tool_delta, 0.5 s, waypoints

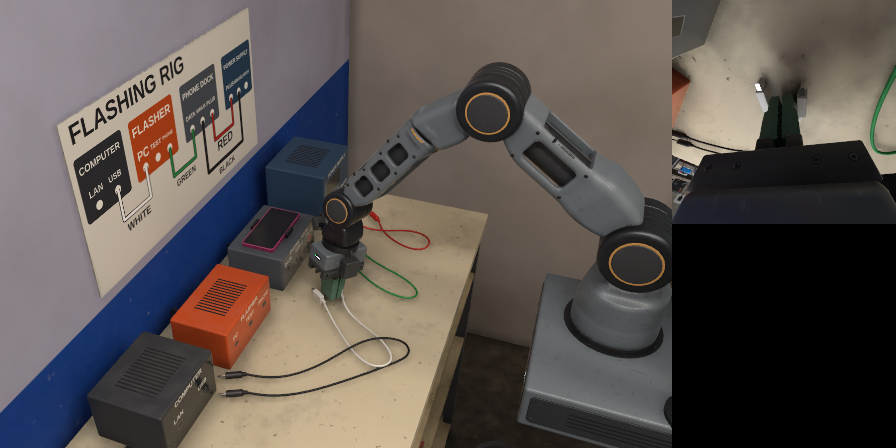R -6 846 1002, -16 98 -9, 81 18 56, 2. Base. Camera 871, 0 57 82, 100 0 0

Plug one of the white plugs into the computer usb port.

R500508503505500500515 B500500500
